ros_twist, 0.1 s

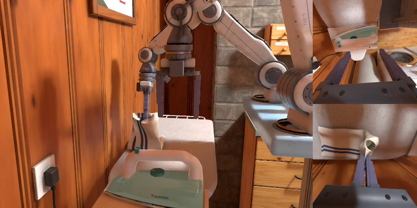R 758 -147 1033, 0 20 -98, -2 98 20, 3. L 591 235 1146, -2 0 -100, -100 0 2, 80. Camera 527 915 1319, 17 -96 -21, -98 -17 0

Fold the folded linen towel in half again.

right_twist: {linear: {x: 0.015, y: -0.119, z: -0.073}, angular: {x: 0.19, y: 0.02, z: 0.01}}
right_gripper: {position: 0.002}
left_twist: {linear: {x: 0.000, y: 0.000, z: 0.000}, angular: {x: 0.00, y: 0.00, z: 0.00}}
left_gripper: {position: 0.080}
